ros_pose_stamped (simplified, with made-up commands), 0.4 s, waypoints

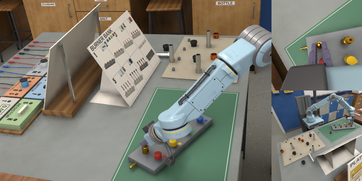R 602 420 75, 63 -31 -71, -43 -90 1, 12. Base. Camera 261 1320 860, 31 -80 -52, -95 -30 -11
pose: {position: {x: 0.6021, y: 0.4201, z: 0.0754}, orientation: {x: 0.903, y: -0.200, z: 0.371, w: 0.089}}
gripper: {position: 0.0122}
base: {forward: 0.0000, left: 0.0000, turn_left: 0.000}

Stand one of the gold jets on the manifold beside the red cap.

pose: {position: {x: 0.6013, y: 0.4207, z: 0.0764}, orientation: {x: 0.903, y: -0.200, z: 0.371, w: 0.089}}
gripper: {position: 0.0244}
